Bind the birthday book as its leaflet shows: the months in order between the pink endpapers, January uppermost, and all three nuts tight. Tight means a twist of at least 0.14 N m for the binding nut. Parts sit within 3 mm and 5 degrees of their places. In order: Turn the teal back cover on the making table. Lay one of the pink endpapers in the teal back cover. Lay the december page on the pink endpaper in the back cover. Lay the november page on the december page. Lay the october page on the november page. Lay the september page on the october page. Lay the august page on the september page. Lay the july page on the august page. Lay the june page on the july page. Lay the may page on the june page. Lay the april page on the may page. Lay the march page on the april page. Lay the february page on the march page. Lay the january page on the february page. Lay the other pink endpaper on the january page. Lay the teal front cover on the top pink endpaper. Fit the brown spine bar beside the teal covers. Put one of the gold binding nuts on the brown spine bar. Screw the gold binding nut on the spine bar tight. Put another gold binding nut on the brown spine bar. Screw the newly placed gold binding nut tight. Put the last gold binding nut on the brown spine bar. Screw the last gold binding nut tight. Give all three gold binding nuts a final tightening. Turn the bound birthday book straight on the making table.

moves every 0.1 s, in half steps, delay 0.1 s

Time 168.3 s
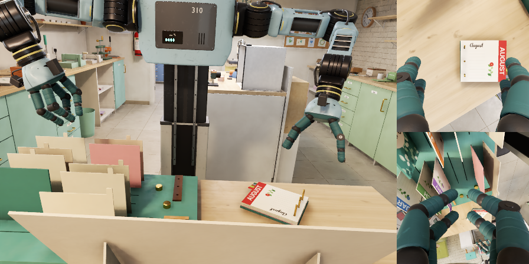C520 R426548403541591508521482596012t519486631i519514631m481514631r481486631e369479465 L577566410478591464415500553112t518566631i519434631m481434631r481566631e616488496

R432550483487472525500
R445552486488476523500
R459548490489480518500
R469540493492484515500
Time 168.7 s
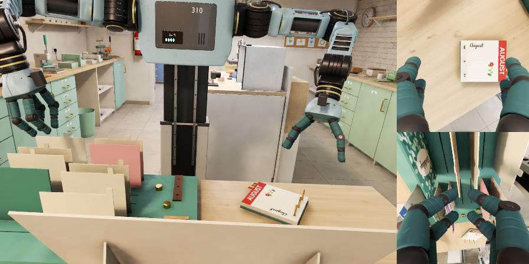C520 R411556399524597506505492600012t519486631i519514631m481514631r481486631e370480463 L577566410478591464415500553112t518566631i519434631m481434631r481566631e616488496

R482526497
hold
R496504501
hold
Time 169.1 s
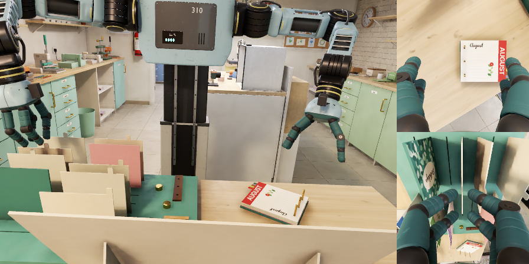C520 R407561398518598505498496600012t519486631i519514631m481514631r481486631e371481462 L577566410478591464415500553112t518566631i519434631m481434631r481566631e616488496

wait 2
R499504504
R500512506
R500520508
R502526508
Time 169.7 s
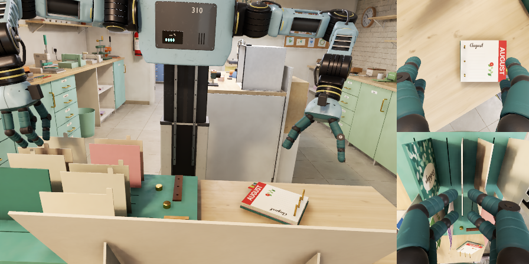C520 R407562398518598504498496600012t519486631i519514631m481514631r481486631e370481462 L577566410478591464415500553112t518566631i519434631m481434631r481566631e616488496

R502532506
R501534504
R501532502498500501500
R501530502
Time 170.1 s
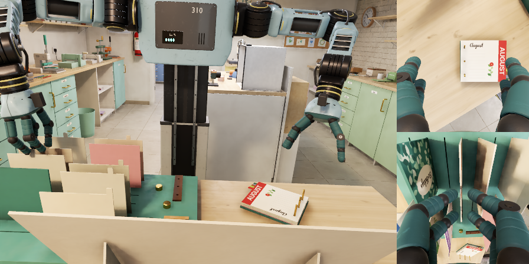C520 R407567398518598505498496600012t519486631i519514631m481514631r481486631e371482461 L577566410478591464415500553112t518566631i519434631m481434631r481566631e616488496

R501522502
R499518503
hold
hold
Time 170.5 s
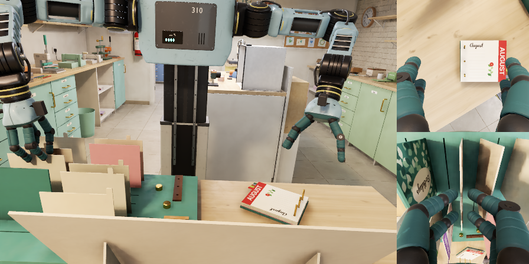C520 R407572398517598504498496600012t519486631i519514631m481514631r481486631e372484460 L577566410478591464415500553112t518566631i519434631m481434631r481566631e616488496

hold
R501500502
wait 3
Rt500505500i500494500m500496501r500506500
hold
